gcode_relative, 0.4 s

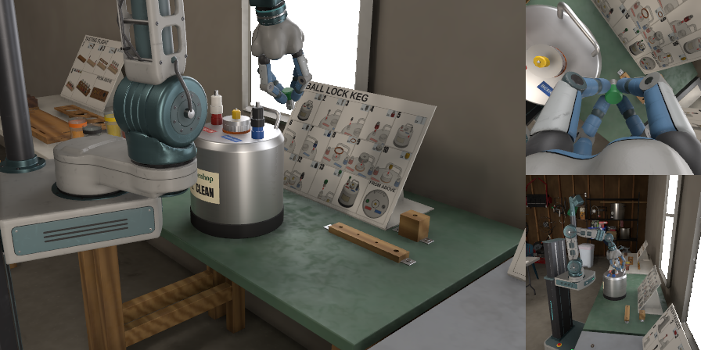R 466 35 313, 30 16 -94, 39 -92 -3, 19, tips 0 -19 156, 19 0 157, 0 19 157, -19 0 157. Base. Camera -64 -1020 554, 39 86 -34, 91 -41 1

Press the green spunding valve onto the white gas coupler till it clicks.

G91 G1 X-39.9 Y76.1 Z35.5 A-0.7 B2.4 C10.0 S4.7
